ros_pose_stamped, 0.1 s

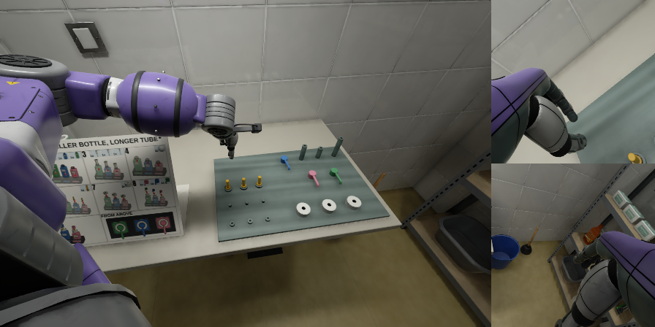R 439 -400 408, 0 0 -100, 100 0 0, 96, tips 15 -12 123, 21 106 124, 4 106 125, -13 107 122. L 471 361 145, 0 0 -100, -77 -63 0, 10, tips 15 -29 124, 16 -65 125, 6 -43 74, -10 -40 66. Base. Head 37 46. Camera 134 49 557, 56 42 -72, 60 -80 0
right_pose: {position: {x: 0.4385, y: -0.3995, z: 0.4082}, orientation: {x: 0.707, y: 0.707, z: 0.000, w: 0.000}}
right_gripper: {position: 0.0960}
right_thumb: {thumb_x: 0.0150, thumb_y: -0.0120, thumb_z: 0.1231}
right_index: {index_x: 0.0211, index_y: 0.1057, index_z: 0.1242}
right_middle: {middle_x: 0.0040, middle_y: 0.1062, middle_z: 0.1253}
right_ring: {ring_x: -0.0125, ring_y: 0.1067, ring_z: 0.1216}
left_pose: {position: {x: 0.4710, y: 0.3607, z: 0.1446}, orientation: {x: 0.904, y: -0.428, z: -0.001, w: 0.000}}
left_gripper: {position: 0.0100}
left_thumb: {thumb_x: 0.0151, thumb_y: -0.0291, thumb_z: 0.1244}
left_index: {index_x: 0.0156, index_y: -0.0650, index_z: 0.1255}
left_middle: {middle_x: 0.0061, middle_y: -0.0433, middle_z: 0.0743}
left_ring: {ring_x: -0.0098, ring_y: -0.0402, ring_z: 0.0662}
base: {forward: 0.0000, left: 0.0000, turn_left: 0.000}
head: {pan: 0.648, tilt: 0.797}

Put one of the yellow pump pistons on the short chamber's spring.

right_pose: {position: {x: 0.4386, y: -0.3996, z: 0.4083}, orientation: {x: 0.707, y: 0.707, z: 0.000, w: 0.000}}
left_pose: {position: {x: 0.4876, y: 0.3156, z: 0.1276}, orientation: {x: 0.888, y: -0.459, z: -0.001, w: 0.000}}
left_gripper: {position: 0.0102}
left_thumb: {thumb_x: 0.0152, thumb_y: -0.0288, thumb_z: 0.1244}
left_index: {index_x: 0.0155, index_y: -0.0647, index_z: 0.1255}
left_middle: {middle_x: 0.0057, middle_y: -0.0440, middle_z: 0.0738}
left_ring: {ring_x: -0.0098, ring_y: -0.0402, ring_z: 0.0663}
